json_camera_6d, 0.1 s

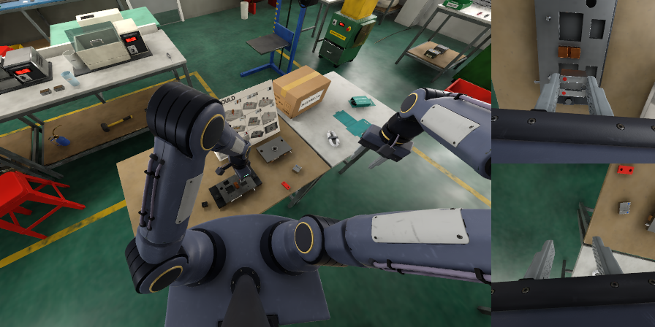R 395 -11 549, -1 50 86, -78 -54 31, 50. L -27 59 755, -1 50 86, -51 -75 43, 34. Base. Camera 787, 0 -50 -86
{"right": {"position": [0.395, -0.011, 0.549], "rotation": [-0.621, 0.677, -0.396, -0.784, -0.539, 0.308], "gripper": 0.050}, "left": {"position": [-0.027, 0.059, 0.755], "rotation": [-0.862, 0.434, -0.261, -0.506, -0.746, 0.432], "gripper": 0.034}, "base": [0.000, 0.000, 0.000]}

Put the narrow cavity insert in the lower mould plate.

{"right": {"position": [0.395, -0.012, 0.550], "rotation": [-0.621, 0.677, -0.396, -0.784, -0.539, 0.309], "gripper": 0.050}, "left": {"position": [-0.016, 0.074, 0.774], "rotation": [-0.853, 0.451, -0.263, -0.522, -0.735, 0.433], "gripper": 0.025}, "base": [0.000, 0.000, 0.000]}
